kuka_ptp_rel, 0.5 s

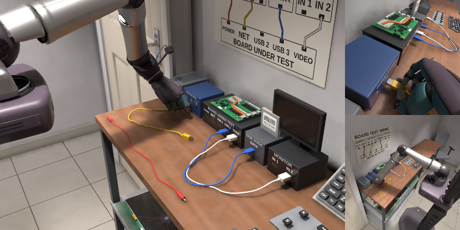R joints -11 80 35 75 87 -73 -2, 602 176 25, 38 3 -93, 10 -99 1, 4, tips 19 33 107, 18 58 107, 7 46 63, -10 43 55, -22 42 51. Torso joints 852. Base. Camera 45 -872 637, 39 79 -47, 88 -47 -5

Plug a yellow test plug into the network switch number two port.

PTP_REL {A1 -0.37, A2 0.87, A3 -0.07, A4 -2.61, A5 0.46, A6 -0.43, A7 -1.09}
GRIP(0.0)
SET_thumb({thumb_x -0.4, thumb_y 3.0, thumb_z -2.0})
SET_index({index_x 1.0, index_y -2.9, index_z -3.1})
